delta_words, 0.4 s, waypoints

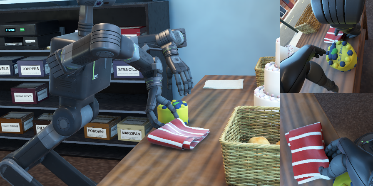R 82 470 1510, 67 68 -30, -73 54 -41, 43, tips 15 18 125, 21 76 125, 4 76 126, -13 76 121, -28 78 109. L 122 398 1695, 0 100 0, -38 0 92, 96, tips 15 13 123, 21 -105 124, 4 -107 125, -13 -107 122, -28 -104 102. Camera 1315, -1 23 97, 100 6 0

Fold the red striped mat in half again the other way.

R left 46 up 29 near 2 tipaway 5 cw 5 tipright 1 close 1t500500500i500500500m500500500r501499500l500500500 L right 0t500500500i500499500m500500500r500500500l500500500
